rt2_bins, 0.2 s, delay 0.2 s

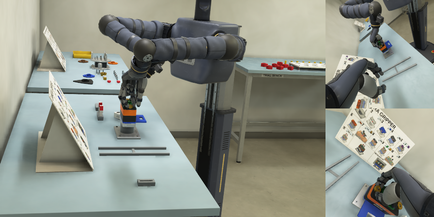R 439 39 996, 1 0 -100, 93 -36 0, 13, tips 11 32 123, 24 60 124, 6 60 125, -10 41 61, -21 40 55. L 582 291 1087, 0 0 -100, 34 94 0, 26, tips 14 -26 124, 24 -67 125, 6 -67 125, -10 -40 66, -22 -39 60. Base. Camera 1465 1550 1490, -60 -76 -27, -79 60 8

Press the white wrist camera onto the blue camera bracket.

0 128 128 128 128 128 121 255 129 130 127 128 127 128 128 128 128 128 128 127 128 129 127 128 128 128 128 128 128 185 128 128 128 128 128 128 128 128 128 128 128 128 128 128 128 128 128 128
